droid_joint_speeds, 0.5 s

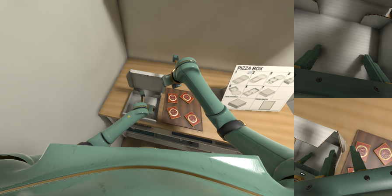R joints 35 17 -39 111 64 -120 64, 487 -94 1087, 48 16 -86, 38 -92 4, 32. L joints 12 7 -46 93 12 -78 61, 433 26 898, 58 -11 -80, -19 -98 0, 95. Torso joints 488. Base. Camera 96 4 1512, 55 3 -83, 5 -100 0

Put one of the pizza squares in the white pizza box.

[0.06, 0.04, 0.03, 0.23, 0.34, -0.38, 0.32, 0.67, 0.00, 0.00, 0.00, 0.00, 0.00, 0.00, 0.00, 0.13, 0.001, 0.000, 0.000, 0.000]
